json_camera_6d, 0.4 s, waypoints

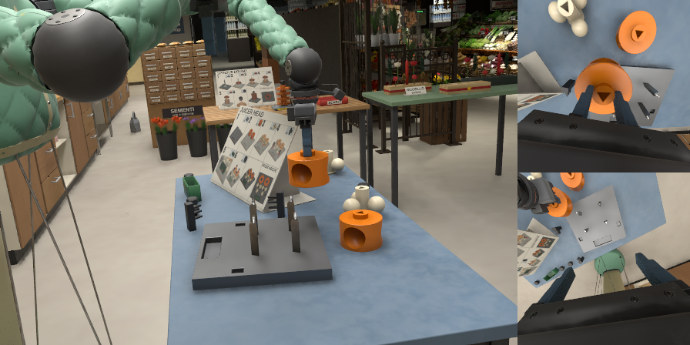R -90 -265 1084, 8 96 27, -12 28 -95, 110. L 124 -58 1288, 8 96 27, -15 28 -95, 37. Base. Camera 1354, -8 -96 -27
{"right": {"position": [-0.090, -0.265, 1.084], "rotation": [0.990, -0.038, -0.139, -0.123, 0.279, -0.952], "gripper": 0.110}, "left": {"position": [0.124, -0.058, 1.288], "rotation": [0.986, -0.035, -0.166, -0.149, 0.284, -0.947], "gripper": 0.037}, "base": [0.000, 0.000, 0.000]}

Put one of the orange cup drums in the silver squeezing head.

{"right": {"position": [-0.090, -0.265, 1.083], "rotation": [0.990, -0.038, -0.139, -0.123, 0.278, -0.953], "gripper": 0.110}, "left": {"position": [0.077, -0.045, 1.247], "rotation": [0.984, -0.032, -0.172, -0.156, 0.284, -0.946], "gripper": 0.000}, "base": [0.000, 0.000, 0.000]}
